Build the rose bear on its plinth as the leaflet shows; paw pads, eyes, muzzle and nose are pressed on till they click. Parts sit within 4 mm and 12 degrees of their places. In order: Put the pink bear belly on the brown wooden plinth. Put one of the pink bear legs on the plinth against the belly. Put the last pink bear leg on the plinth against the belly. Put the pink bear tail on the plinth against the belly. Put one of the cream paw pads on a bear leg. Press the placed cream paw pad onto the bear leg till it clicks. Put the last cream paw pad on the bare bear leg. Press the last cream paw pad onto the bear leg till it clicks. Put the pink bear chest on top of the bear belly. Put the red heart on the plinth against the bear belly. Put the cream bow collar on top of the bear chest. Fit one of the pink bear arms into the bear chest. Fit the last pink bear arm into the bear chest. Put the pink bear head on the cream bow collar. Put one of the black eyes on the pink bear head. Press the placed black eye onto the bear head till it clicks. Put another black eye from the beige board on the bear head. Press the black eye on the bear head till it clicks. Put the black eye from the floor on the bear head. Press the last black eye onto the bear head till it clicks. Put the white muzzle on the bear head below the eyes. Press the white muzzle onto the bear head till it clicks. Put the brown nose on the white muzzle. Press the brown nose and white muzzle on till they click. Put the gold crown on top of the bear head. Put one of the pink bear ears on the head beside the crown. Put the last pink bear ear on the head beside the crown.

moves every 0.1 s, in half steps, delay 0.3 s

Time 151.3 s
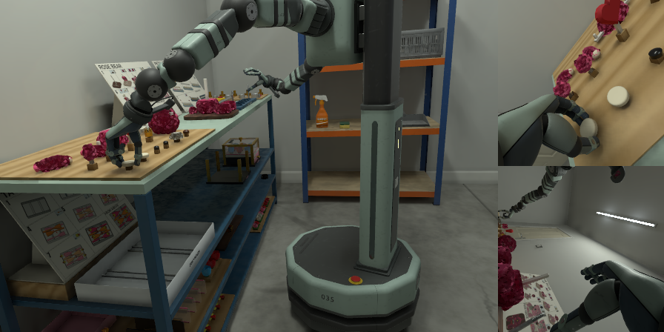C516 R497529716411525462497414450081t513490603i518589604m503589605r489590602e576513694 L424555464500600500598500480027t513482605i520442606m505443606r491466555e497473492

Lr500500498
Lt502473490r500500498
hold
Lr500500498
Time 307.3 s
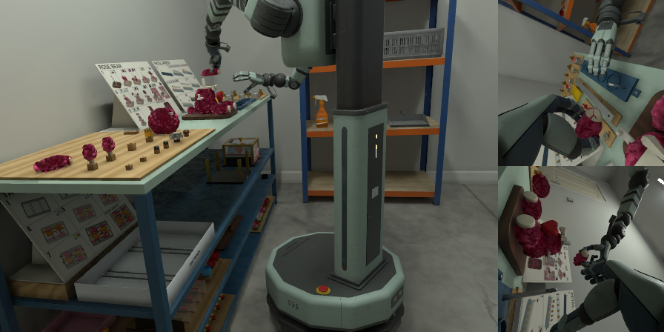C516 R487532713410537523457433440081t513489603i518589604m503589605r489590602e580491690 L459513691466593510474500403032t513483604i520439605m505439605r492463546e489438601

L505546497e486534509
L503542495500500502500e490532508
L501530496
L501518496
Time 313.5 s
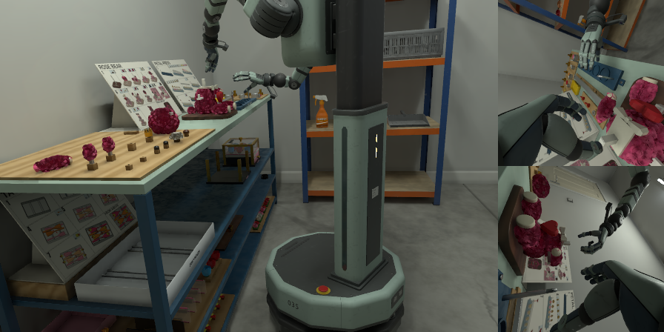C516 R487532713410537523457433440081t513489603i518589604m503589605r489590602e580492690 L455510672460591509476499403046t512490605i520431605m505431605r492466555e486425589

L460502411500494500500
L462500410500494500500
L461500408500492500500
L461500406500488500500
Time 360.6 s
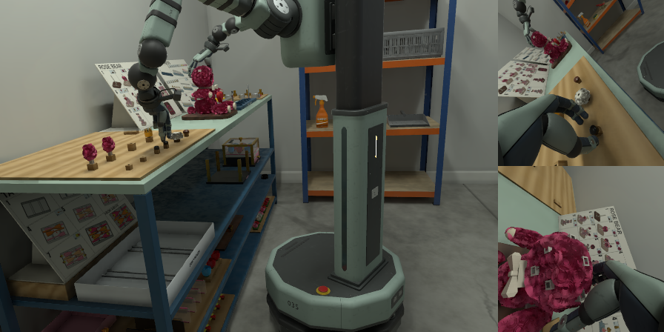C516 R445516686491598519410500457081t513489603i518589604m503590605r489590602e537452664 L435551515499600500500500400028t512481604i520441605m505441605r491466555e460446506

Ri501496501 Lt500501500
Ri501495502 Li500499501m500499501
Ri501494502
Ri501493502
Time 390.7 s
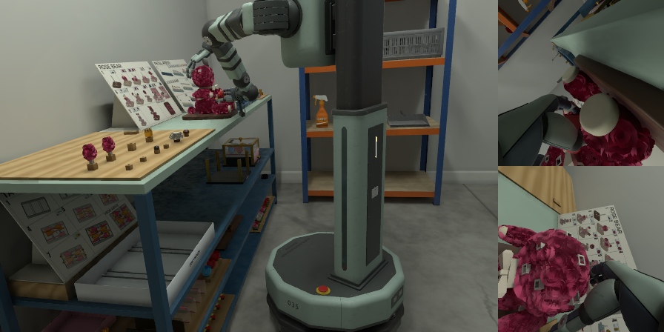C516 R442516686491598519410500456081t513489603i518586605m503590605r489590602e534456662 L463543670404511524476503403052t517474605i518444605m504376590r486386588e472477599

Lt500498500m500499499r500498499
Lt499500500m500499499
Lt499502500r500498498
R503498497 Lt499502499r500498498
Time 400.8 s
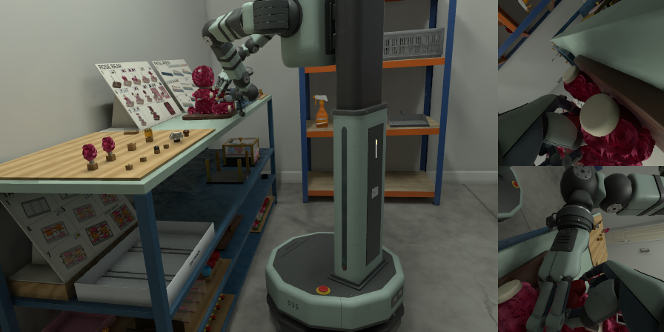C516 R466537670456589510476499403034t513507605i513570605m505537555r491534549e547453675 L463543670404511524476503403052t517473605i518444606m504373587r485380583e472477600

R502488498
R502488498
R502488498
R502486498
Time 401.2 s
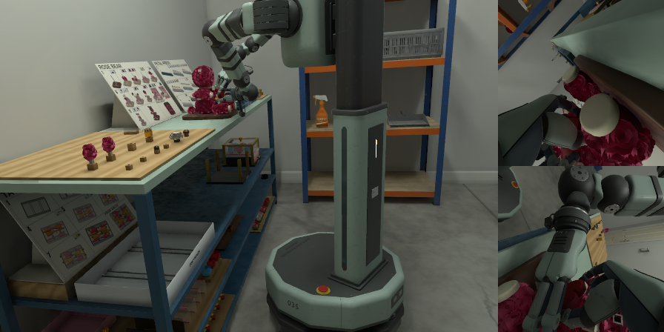C516 R466535670456589510476499403035t513507605i513570605m505538553r491535547e547452675 L463543670404511524476503403052t517473605i518444606m504373587r485380583e472477600

R502484498
R502484498e507498505
R502482498
R502480500
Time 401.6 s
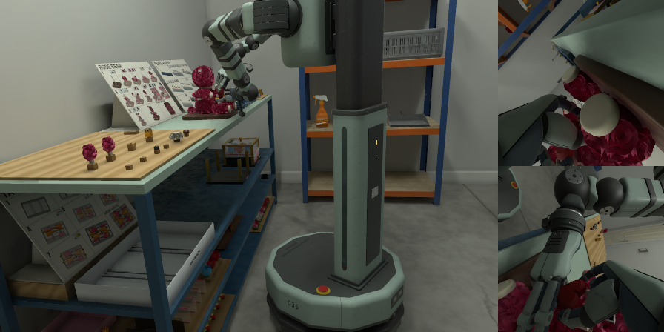C516 R466533670456589510476499403035t513507605i513570605m505538553r491536547e548450674 L463543670404511524476503403052t517473605i518444606m504373587r485380583e472477600

R502478498
R503478497
R502476498
R502476498
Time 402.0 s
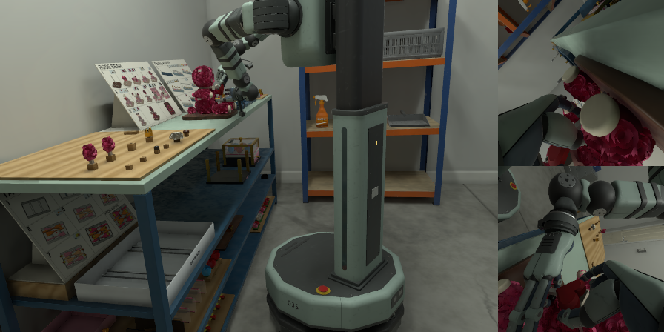C516 R466529670456589510476499403035t513507605i513570605m505538553r491536547e549448675 L463543670404511524476503403052t517473605i518444606m504373587r485380583e472476600

R502478498
R503478497
R503482497
R502484498
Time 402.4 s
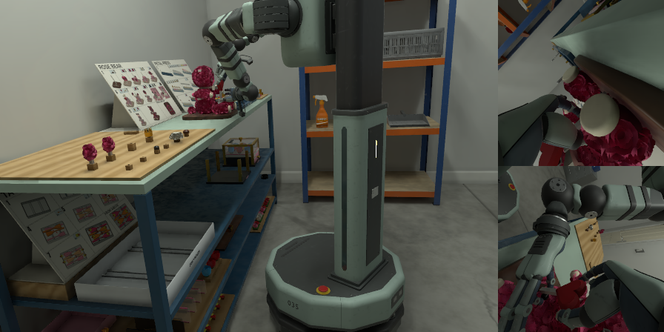C516 R467524670456589510476499403035t513507605i513570605m505538553r491536547e550445674 L463543670404511524476503403052t517473605i518444606m504373587r485380583e472476600

R500488498
hold
R502496498
hold
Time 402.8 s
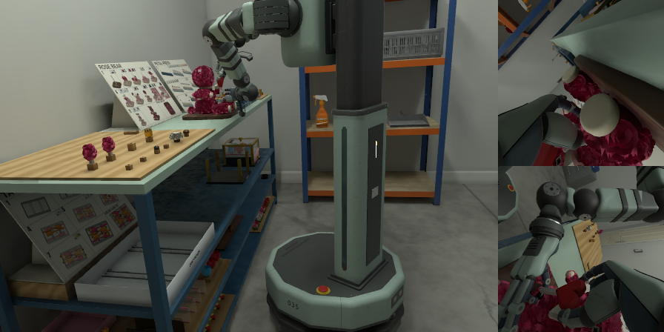C516 R467520670456589510476499403035t513507605i513570605m505538553r491536547e552442674 L463543670404511524476503403052t517473605i518444606m504373587r485380583e472476600

hold
hold
hold
L502498498
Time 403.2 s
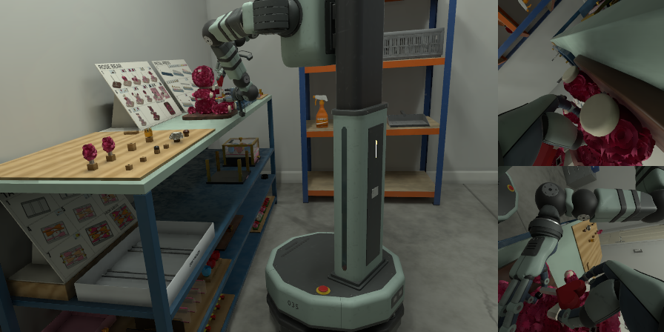C516 R467520670456589510476499403035t513507605i513570605m505538553r491536547e552442674 L463543670404511524476503403052t517473605i518444606m504373587r485380583e472476600

L505498497
L509500496
L519500494
L529498492
L542494487500500498500
L551490481501500496500
L543482474500500490500
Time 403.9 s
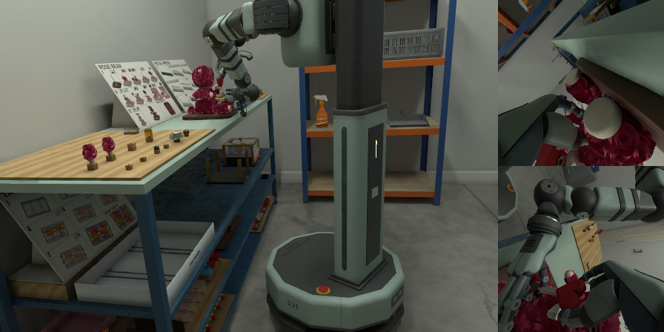C516 R467520670456589510476499403035t513507605i513570605m505538553r491536547e552442674 L465543670404511524476503403052t517473605i518444606m504373587r485380583e472477600

L532474470498500482500
R499504496 L526470468497498478500
R499510496t500518498i502482498r500501500 L523468466497498478500
R499518496 L521466467499500478500
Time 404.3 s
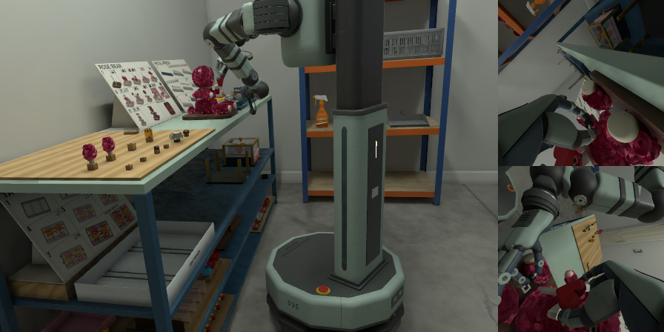C516 R467520670456589510476499403035t513507605i513570605m505538553r491536547e552442674 L475541666404516524476503403052t517473605i518444606m504373587r485380583e472478599

R498524498 L520468471500500480500
R498528498 L515474476499498484500
R500530498 L510480481499498488500
R500528498 L509486486500500492500
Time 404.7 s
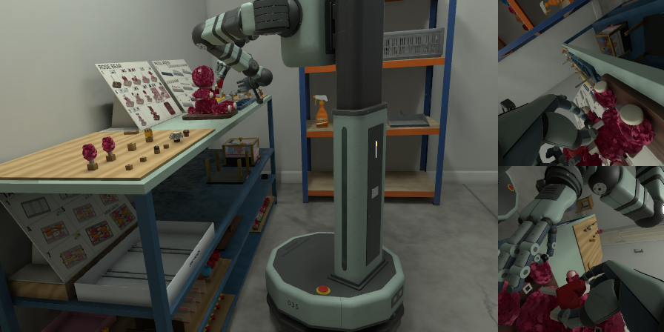C516 R467522670456589510476499403035t513507605i513570605m505538553r491536547e551443674 L481535659408533523477506403052t517473605i518444606m504373587r485380583e463479590

R502524498 L506490489499500494500
R502514498 L503494493
R502508498
hold
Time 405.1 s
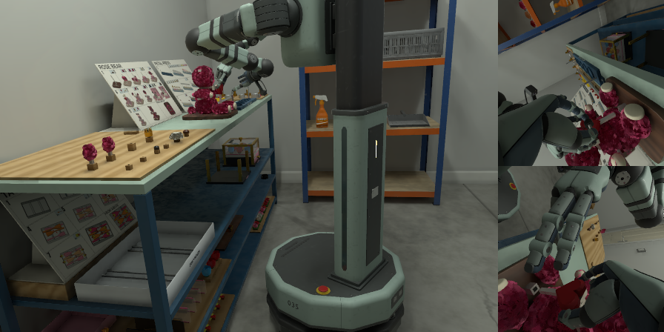C516 R466529670456589510476499403035t512507604i514570605m505538553r491536547e549448674 L483531655412542522479508403052t517473605i518444606m504373587r485380583e458484584

R502500498 L502498498
hold
Rt502519498
hold
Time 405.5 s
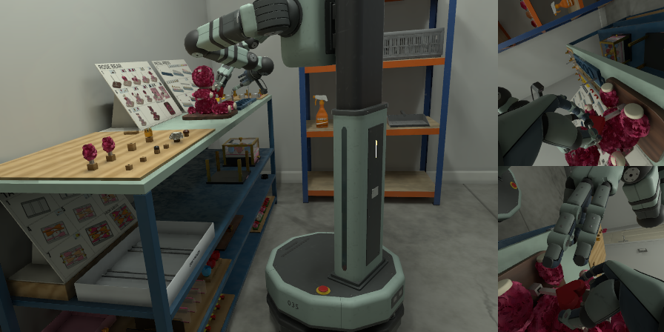C516 R466532670456589510476499403035t512507604i514570605m505538553r491536547e548449675 L484530654413543522479507403052t517473605i518444606m504373587r485380583e458485582

R502498498502502500500
R503498497502506498500
R503498497501506496500
R502498498502504498500
hold
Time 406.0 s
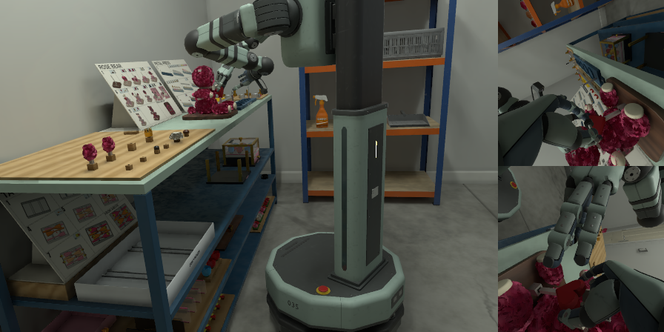C516 R466532670456589511475500403035t513507605i514570605m505538553r491536547e548449674 L484530654413543522479507402052t517473605i518444606m504373587r485380583e458485582

R502500498
R502502498
R502502498
R502502498
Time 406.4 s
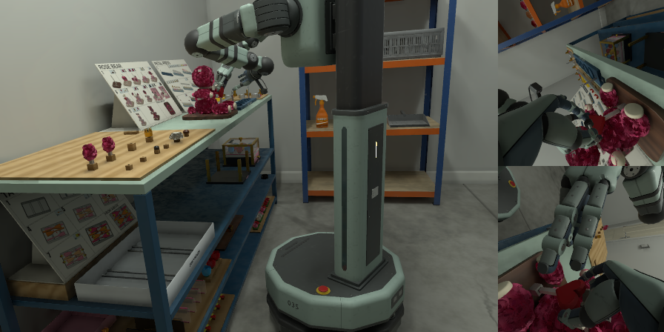C516 R466532670458590513472501404035t513507605i514570605m505538553r491536547e548448674 L484530654413543522479507402052t517473605i518444606m504373587r485380583e458485582

R502504498
R502504498
R502504498
R502504500
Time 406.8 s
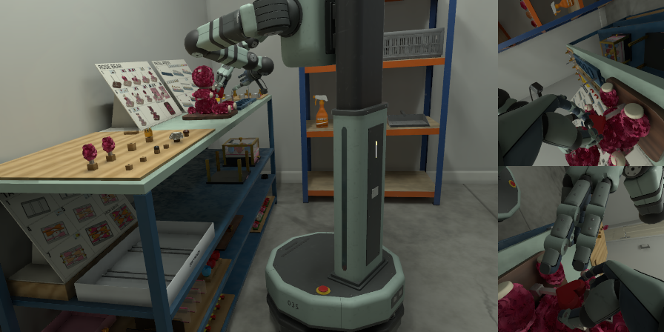C516 R466532670458590513472501404035t513507605i514570605m505538553r491536547e548448674 L484530654413543522479507402052t517473605i518444606m504373587r485380583e458485582

R502506500
R502506498
R502506498
R502506498
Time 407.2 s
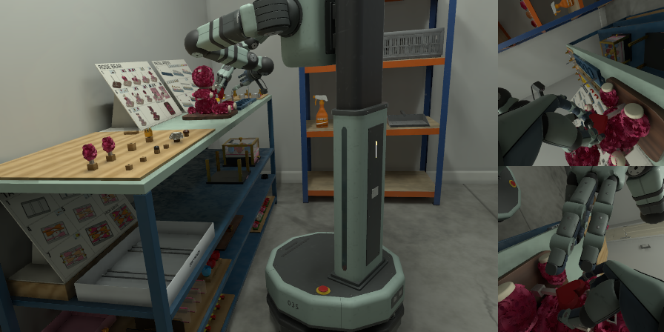C516 R466534670458590513472501404035t513507605i514570605m505538553r491536547e547449674 L484530654413543522479507402052t517473605i518444606m504373587r485380583e458485582

R502508498t503519498i500482498
R502506498
R502504498
R502504498
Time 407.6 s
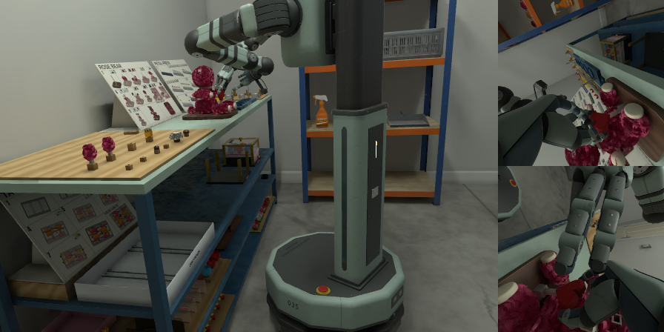C516 R466535670458590513472501404035t513507605i514570605m505538553r491536547e547450674 L484530654413543522479507402052t517473605i518444606m504373587r485380583e458485582

hold
hold
R503502497
hold
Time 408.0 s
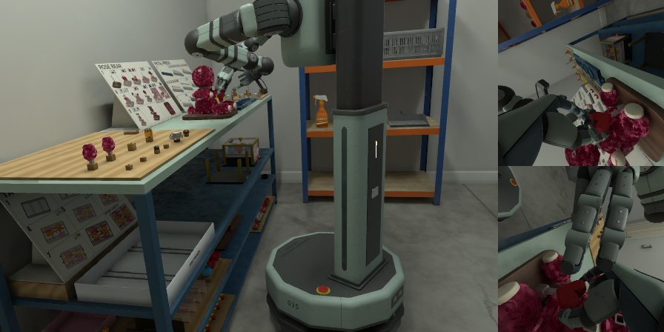C516 R466536670458590513472501404035t513507605i512570605m505538553r491536547e547451674 L484530654413543522479507402052t517473605i518444606m504373587r485380583e458485582

hold
R502504498
hold
Rt501519498
R503502497
hold
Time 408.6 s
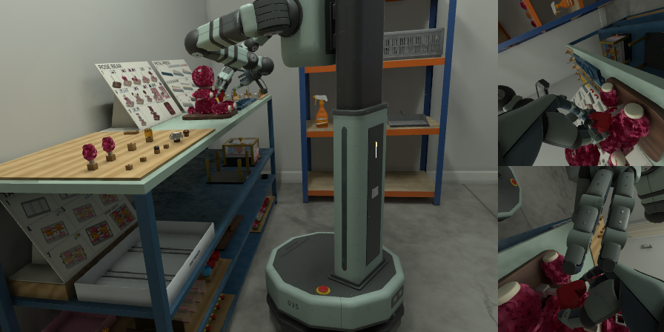C516 R466537670458590513472501404035t513507605i512570605m505538553r491536547e547451674 L484530654413543522479507402052t517473605i518444606m504373587r485380583e458485582

hold
hold
Rt501509500i501491500
Rt501500500i500499500
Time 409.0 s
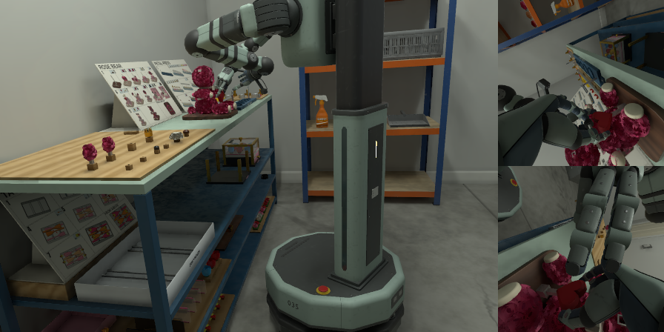C516 R466537670458590513472501404035t512507604i512570605m505538553r491536547e547451674 L484530654413543522479507402052t517473605i518444606m504373587r485380583e458485582

Rt500499500i500501500
hold
Rt500499500i500501500
Ri500501500
Rt500495500i500505500
Rt501495500i501506500m500499504r500499504
Rt501496500m500498506r500498505
Ri501502500m500499507r500498506
